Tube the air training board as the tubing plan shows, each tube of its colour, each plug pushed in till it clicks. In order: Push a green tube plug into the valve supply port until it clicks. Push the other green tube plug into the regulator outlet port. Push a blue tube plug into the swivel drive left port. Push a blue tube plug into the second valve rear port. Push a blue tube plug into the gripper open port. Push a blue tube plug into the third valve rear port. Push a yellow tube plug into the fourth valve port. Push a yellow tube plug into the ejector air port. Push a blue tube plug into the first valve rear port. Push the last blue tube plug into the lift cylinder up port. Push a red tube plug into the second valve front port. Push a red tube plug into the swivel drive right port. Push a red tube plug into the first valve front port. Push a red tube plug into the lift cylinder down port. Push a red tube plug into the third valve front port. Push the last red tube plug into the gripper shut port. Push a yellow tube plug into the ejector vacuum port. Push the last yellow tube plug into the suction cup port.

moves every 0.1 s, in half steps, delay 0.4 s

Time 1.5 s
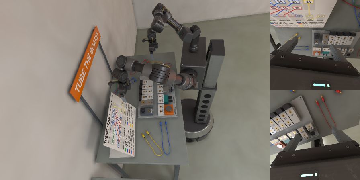C550 R495742543500600500526500597110e517672601 L439728427500600500526500597110e499663407

hold
R500498500 L500498500
R500490500e500492500 L500490500e500492500
R500482500e500482500 L500482500e500482500
R502472501e500470500 L502470501e501470498
R502464501e500462500 L502464501e501462498
R502454501e500456500 L502454501e500456500
R500446500e503450500 L500448500e501452506
R500444500e504448498 L500442500e501450508
R500448500e504450498 L500446500e502450504
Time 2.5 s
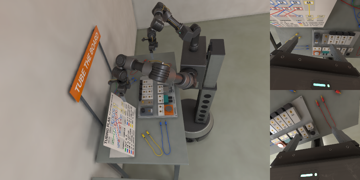C550 R495739543500600500526500597110e517669601 L439725427500600500526500597110e499659407

R500454500e500454500 L500454500e500454500
R500454500e500454500 L500454500e500454500
R500452500e500452500 L500452500e502452501
R500454500e500454500 L500454500e501454498
R502456501e500456500 L500456500e500456500
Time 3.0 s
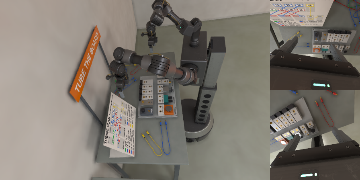C550 R495725543500600500526500597110e518655601 L439711427500600500526500597110e499645408

R500456500e500458500 L500456500e498456499
R500454500e500456500 L500454500e500454500
R500454500e498454499 L500454500e501454498
R501454498e500454500 L502454501e500454500
R501456498e500454500 L502454501e501456498
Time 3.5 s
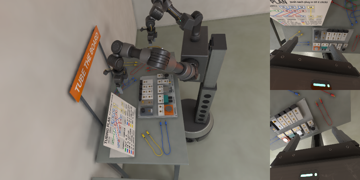C550 R495714543500600500526500597110e518646601 L439701427500600500526500597110e499636408

R500458500e500456500 L502456501e500456497
R502456501e500456500 L500456500e500456500
R500456500e499456502 L500456500e500456500
R500454500e500456500 L500456500e500456500
R500454500e500454500 L500454500e500454500
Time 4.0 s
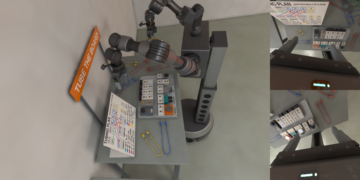C550 R495702543500600500526500597110e518632601 L439688427500600500526500597110e499623408

R502454501e500454500 L500454500e500454500
R502454501e500454500 L500454500e500454500
R500454500e500454500 L500454500e500454500
R500456500e500456500 L500456500e501456498
R500456500e500456500 L500456500e501456498
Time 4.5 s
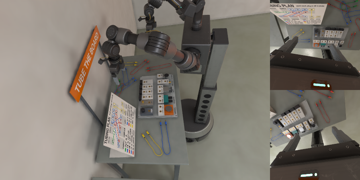C550 R495692543500600500526500597110e518623601 L439678427500600500526500597110e499614408

R500456500e499456502 L500456500e501456498
R500456500e497456500 L500456500e500456497
R500462500e496460502 L502462501e498458493
R502472501e496466502 L503472500e499466492
R500480500e497476500 L500480500e499476494
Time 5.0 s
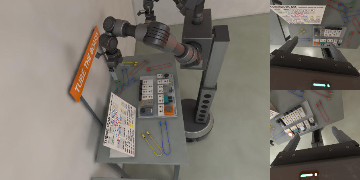C550 R495680543500600500526500597110e518610601 L439666427500600500526500597110e499600408

hold
R500496500 L500496500
hold
hold
hold
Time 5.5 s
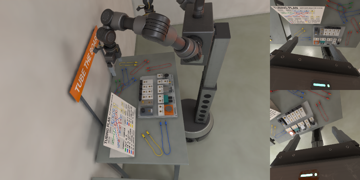C550 R495673543500600500526500597110e517603601 L439659427500600500526500597110e499593407

B500500498
B500500489
B500500474
L499498504 B500500457
R501500508 L498498509 B500500444
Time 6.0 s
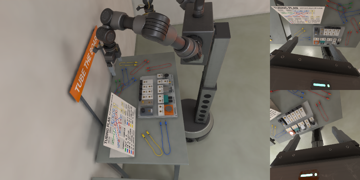C550 R495672543500600500526500597110e517603601 L439658427500600500526500597110e499593407

B500500435
L501498508 B500500428
B500500425
B500500426
B500500431
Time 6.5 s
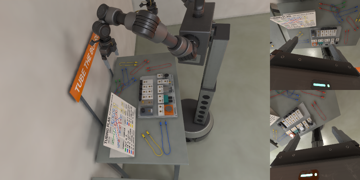C550 R502672557500600500541500591110e534603610 L428659450500600500540500591110e485593422

B500500442
B500500452
B500500466
L501500496 B500500482
R498498496 B495500490
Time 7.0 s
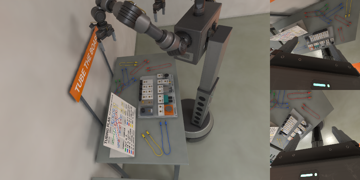C550 R519672575500600500562500578110e562603619 L421658491500600500562500578110e467593449

R498498493 L499500492 B482500484
R500498493 B466501470
L512494494 B456502459
R522494494 B457502460
B466501469
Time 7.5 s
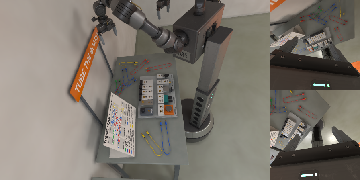C550 R524673579500600499568500573110e571603620 L421659503500600500568500574110e464593456

B481500484
R478506506 L478510506
hold
hold
L500500500
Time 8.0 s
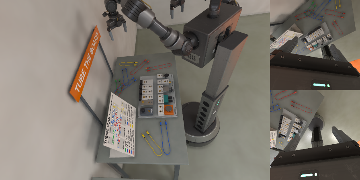C550 R553671570499600500577501564110e601603606 L440656507499600501577501564110e474593458

hold
hold
hold
hold
hold
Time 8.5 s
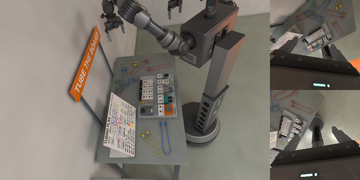C550 R546673572501600499576500564110e600603606 L434659508501600500576499565110e474593457

hold
L495520504507510500460e492508481
L496536505516524502460e481520456
L490554507531548506460e463546412
L482562511546568509500e452574381
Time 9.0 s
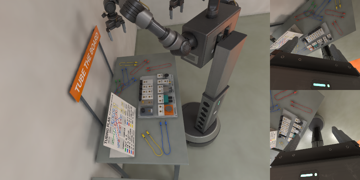C550 R547673571501600499577500564110e600603606 L435659508500600500576500565110e474593457

L474572515559586515460
L470578517566594522460
L473584520568594539469
L477586520567588553500
L480590523567578571500
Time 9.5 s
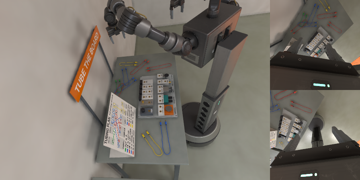C550 R549672571500600500577500564110e600603606 L432671511501596528597492525067e465606436

L478596523566566582500
L472602524558550589500
L465610524551538591500e520674450
L468596519537524578500e515596476
L475578514523512560500e500512500
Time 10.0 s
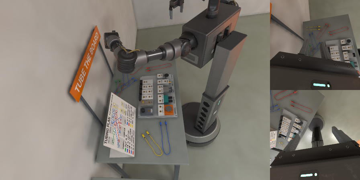C550 R549672571500600500577500564110e600603606 L427691515501571571587534464036e458637413

L482556514512504547500e477446530
L486554512509502542500e463434555
L488554513508502539500e458458569
L483562512502506544500e455478584
L478570513495510554500e449484607
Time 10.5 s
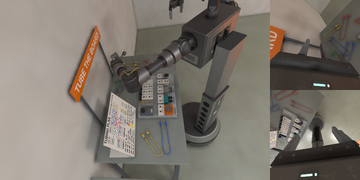C550 R548672571500600500577500564110e600603606 L419715520486539591535588468036e458663405

L480570513489510554500e447482633
L492544511492506534500e463486610
L500512507498502513500e485490554
Le496496515
hold
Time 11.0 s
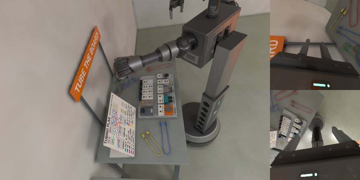C550 R548672571500600500577500564110e600603606 L415729523479532592500595467036e449657422

hold
hold
hold
L499500504
L502498504
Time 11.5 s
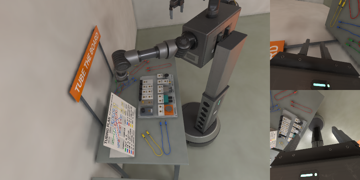C550 R549672571500600500577500564110e600603606 L415732524477532592489593465036e444655436

hold
hold
hold
hold
L499500502
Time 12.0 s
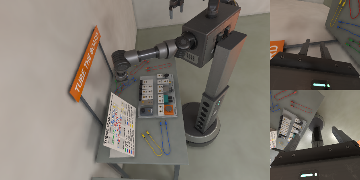C550 R549672571500600500577500564110e600603606 L415732524477532592490593465036e444655436

L499498502499500502500
L495498496496500505500
L490496487494500511500
L480494477491500516500
L471492468488500523500e510488470
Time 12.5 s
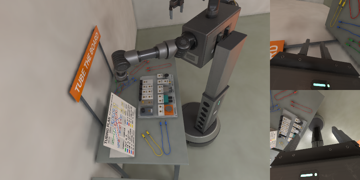C550 R548672571500600500577500564110e600603606 L414732524477532592489593465036e444654436

L466492462484500528500e514490458
L464494455480500530500e519490449
L461494448478500533500e522490444
L462498444474500535500e525496441
L467504440471502536500e527504438
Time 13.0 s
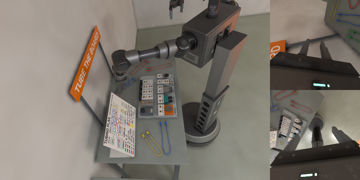C550 R548672571500600500576500564110e600603606 L409731519472535589475587458036e446652431

L473508442468506536500e529508439
L478514446469510534500e528516443
L488520453469512532500e527526448
L498526463468516529500e528540446
L509530474470520527500e524548455
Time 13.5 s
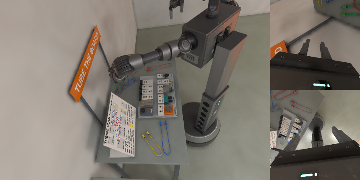C550 R549672571500600500577500564110e600603606 L400731505462545581451565441036e452652417

L515534486472524524500e520550467
L524536498474528521500e512554477
L530534513476532519500e512558484
Re504502498 L535530524478534519500e508556493
L537526530482534517500
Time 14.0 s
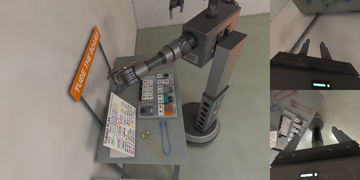C550 R549672571500600500577500564110e600603606 L400737497461554574429534438036e458661405

L540518537485536516500
L541518538486534515500
L535512536490530513500e496538515
L530508533493526512500e494526515
L524504528496522509500
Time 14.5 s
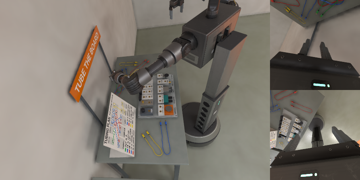C550 R549672571500600500577500564110e600603606 L408745502473562574410512457036e460675403

L520502520495516506500
L513500512498510503500
hold
L502500501500502500500
hold
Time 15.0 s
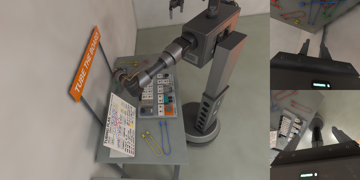C550 R548672571500600500577500564110e600603605 L415747510483564575403501477036e459682407

hold
hold
hold
hold
L501498498
hold
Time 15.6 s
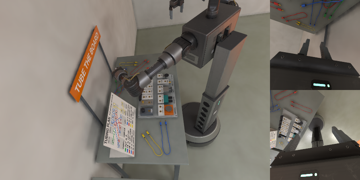C550 R549672571500600500577500564110e600603605 L416747510484564575402500479036e459683407

hold
L501500498
hold
L500502500
L494514511
L485534524
L472562541
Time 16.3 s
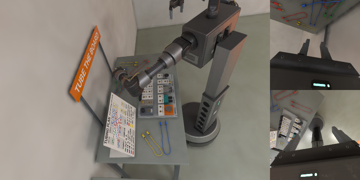C550 R548672571500600500577500564110e600603605 L416747510484564575402500479036e459682407

L458584556
L451602568
L449610577
L452612577
L455602569
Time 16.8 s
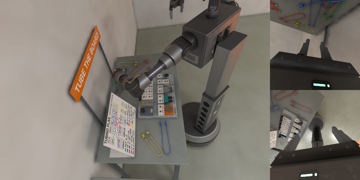C550 R549672571500600500577500564110e600603605 L411757517484564575402501479036e458697416

L466592552
L477580538
L488566519
L496550505
L500532497
